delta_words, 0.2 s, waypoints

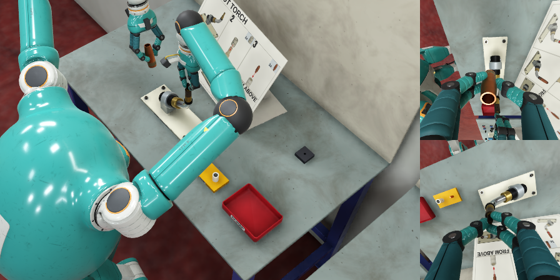R -33 1215 1075, 0 100 0, -41 0 91, 0, tips 0 -9 145, 12 9 147, -12 0 144. L -158 1206 1189, 15 97 -21, 82 0 57, 14, tips 0 17 145, 12 -12 146, -12 -16 146. Base. Camera 2233, 2 81 58, 100 -2 0

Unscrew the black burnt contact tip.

R left 2 away 3 ccw 37t500511495i500488495m500499498 L right 0 tipaway 0 close 13t500469483i500522490m500528486 B499500500
